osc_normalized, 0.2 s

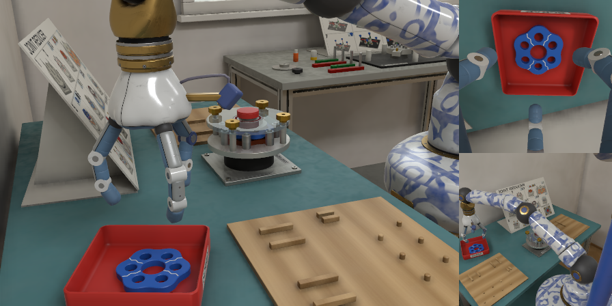R 672 142 113, 1 0 -100, 77 64 1, 87, tips 0 -53 147, 44 26 147, -44 25 147. Base. Camera 758 666 361, -30 -88 -36, -94 33 -3

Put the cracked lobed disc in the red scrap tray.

[-0.215, -0.051, 0.258, 0.002, -0.004, 0.000, -0.41, 0.000, 0.000, 0.000, 0.000, 0.000, 0.000, 0.000, 0.000, 0.000, 0.000, 0.000, 0.000]
